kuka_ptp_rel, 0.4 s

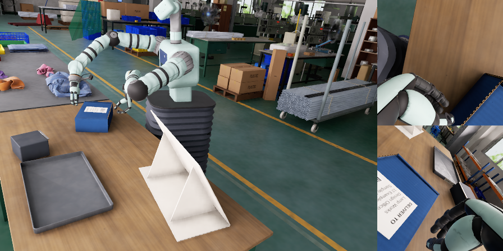R joints 106 21 -126 58 -8 38 97, 579 34 909, -1 5 -100, 23 97 4, 8, tips 13 29 104, 18 49 106, 3 50 105. L joints 65 50 -77 137 83 -107 -58, 367 111 896, 79 -17 -59, 58 -13 81, 11, tips 13 -28 105, 18 -51 105, 3 -51 105. Torso joints 261. Base. Camera 479 1553 1462, -32 -86 -40, -95 30 10

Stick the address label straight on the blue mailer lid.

R: PTP_REL {A1 3.75, A2 5.34, A3 0.29, A4 9.43, A5 1.46, A6 -5.80, A7 2.01}
R: GRIP(8.3)
L: PTP_REL {A1 2.49, A2 3.29, A3 3.15, A4 2.20, A5 5.62, A6 -0.70, A7 -0.61}
L: GRIP(10.6)
